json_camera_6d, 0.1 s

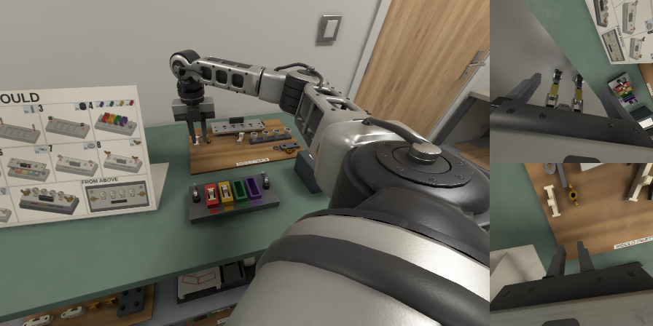R -143 -79 593, 0 78 63, 98 -12 14, 23. L -341 0 152, 0 77 64, 59 -51 62, 110. Base. Head -53 40. Camera 402, 0 -77 -64
{"right": {"position": [-0.143, -0.079, 0.593], "rotation": [-0.186, -0.618, 0.764, 0.983, -0.117, 0.145], "gripper": 0.023}, "left": {"position": [-0.341, 0.000, 0.152], "rotation": [-0.804, -0.382, 0.456, 0.595, -0.514, 0.618], "gripper": 0.110}, "base": [0.000, 0.000, 0.000], "head": [-0.932, 0.694]}

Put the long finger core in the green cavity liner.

{"right": {"position": [-0.164, -0.103, 0.631], "rotation": [-0.169, -0.633, 0.755, 0.986, -0.109, 0.129], "gripper": 0.023}, "left": {"position": [-0.341, 0.000, 0.152], "rotation": [-0.804, -0.381, 0.457, 0.595, -0.515, 0.618], "gripper": 0.110}, "base": [0.000, 0.000, 0.000], "head": [-0.932, 0.694]}
